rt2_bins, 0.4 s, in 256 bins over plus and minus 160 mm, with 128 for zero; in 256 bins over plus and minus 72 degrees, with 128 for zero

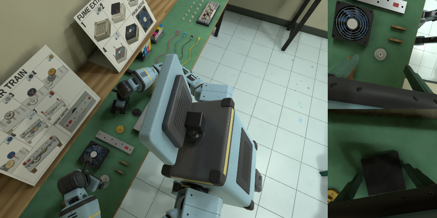R 611 -202 821, 34 6 -94, 16 -99 0, 105. L 520 242 932, -4 -26 -97, -98 17 0, 110. Base. Camera 175 308 1892, 13 -46 -88, -96 -27 0

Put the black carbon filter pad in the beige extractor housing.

0 128 128 128 128 128 128 28 128 128 128 128 128 128 0 128 128 128
